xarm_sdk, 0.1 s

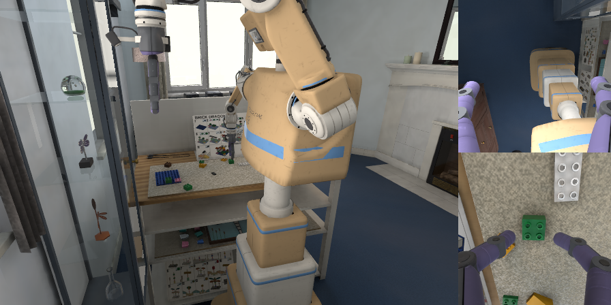R 13 -655 58, 0 0 -100, 7 100 0, 44, tips 0 -31 146, 0 30 146. L 397 182 545, 4 0 -100, 0 -100 0, 126, tips 0 75 146, 0 -74 147. Base. Camera 375 785 641, -22 -91 -35, -97 24 -1
right.set_servo_cartesian([12.7, -654.6, 57.9, 179.7, 0.1, 175.9])
right.set_gripper_position(296)
right.move_thumb(0.0, -30.6, 146.2)
right.move_index(0.0, 30.0, 146.4)
left.set_servo_cartesian([396.6, 182.3, 545.1, -180.0, -2.5, 0.0])
left.set_gripper_position(850)
left.move_thumb(0.0, 74.5, 146.0)
left.move_index(0.0, -74.1, 146.5)
base.move(0.0, 0.0, 0.0)

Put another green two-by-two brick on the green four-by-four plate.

right.set_servo_cartesian([14.5, -658.4, 35.0, 180.2, -0.1, 175.9])
right.set_gripper_position(298)
right.move_thumb(0.0, -30.1, 146.0)
right.move_index(0.0, 30.3, 146.6)
left.set_servo_cartesian([396.9, 182.0, 545.3, -180.0, -2.5, 0.0])
base.move(0.1, 0.0, 0.0)
